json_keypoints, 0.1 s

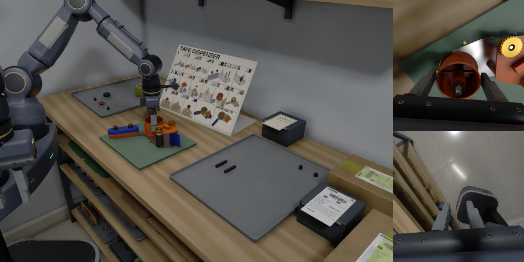R 336 -400 230, 0 0 -100, -94 -34 0, 30. L 503 244 54, -1 0 -100, 15 -99 0, 83. Base. Camera 664 -846 607, 0 88 -47, 100 0 0
{"right": {"points": [335.6, -399.7, 350.4, 359.4, -391.2, 230.5, 312.5, -408.2, 230.3]}, "left": {"points": [503.5, 244.6, 173.9, 510.4, 193.6, 54.0, 495.2, 295.0, 53.8]}, "base": [0.0, 0.0, 0.000]}

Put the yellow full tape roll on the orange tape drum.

{"right": {"points": [335.6, -399.9, 350.3, 359.4, -391.4, 230.4, 312.5, -408.3, 230.3]}, "left": {"points": [503.1, 244.5, 186.2, 510.2, 193.5, 66.3, 495.1, 295.0, 66.1]}, "base": [0.0, 0.1, 0.000]}
